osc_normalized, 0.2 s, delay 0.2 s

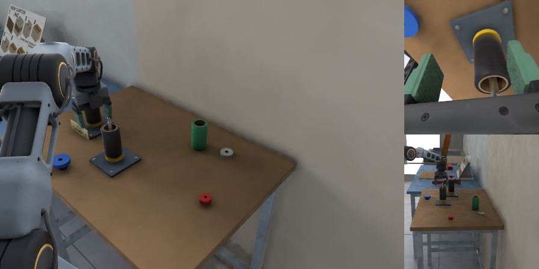R 548 359 147, 0 -1 -100, 94 -34 0, 77. Base. Camera -12 -326 662, 72 39 -57, 49 -87 3

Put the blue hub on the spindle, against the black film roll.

[-0.215, 0.092, -0.142, 0.000, 0.000, 0.000, -0.64, 0.000, 0.000, 0.000]
